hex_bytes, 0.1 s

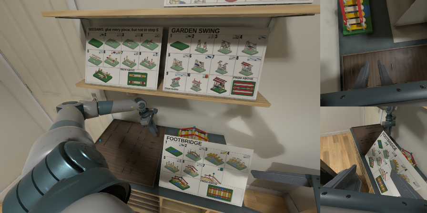R 272 397 123, -53 71 47, 66 0 75, 113. L -34 647 562, 35 93 -7, -20 0 -98, 27. Base. Head 42 36. Camera 741, 0 59 81, 100 0 0

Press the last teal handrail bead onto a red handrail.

8038018038008008001EE6EA8507CC800800800CA9800800800800800
